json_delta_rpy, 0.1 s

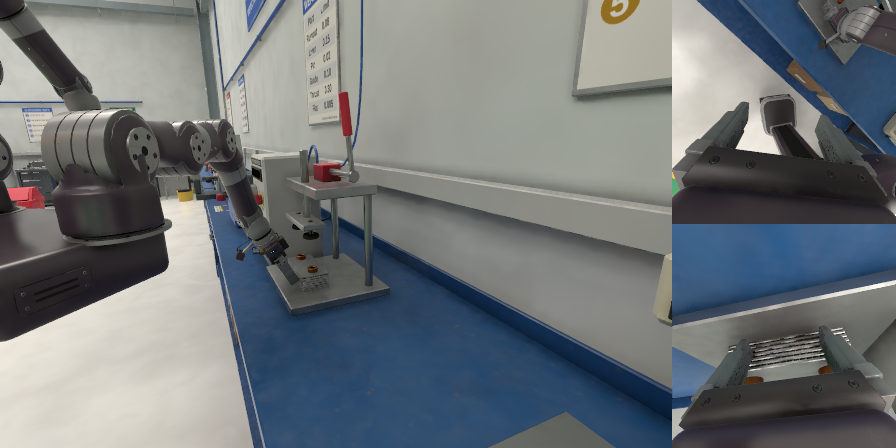R 609 -113 54, 33 -33 -89, 71 70 1, 94. L 374 225 390, 18 -29 -94, -26 -94 24, 94. Camera -249 -650 465, 89 39 -25, 39 -92 -4

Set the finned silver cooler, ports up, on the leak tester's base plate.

{"right": {"position": {"x": -7.6, "y": 7.9, "z": 8.9}, "rotation": {"roll": 0.1, "pitch": 0.2, "yaw": 0.7}}, "left": {"position": {"x": 0.2, "y": -0.5, "z": 0.0}}}
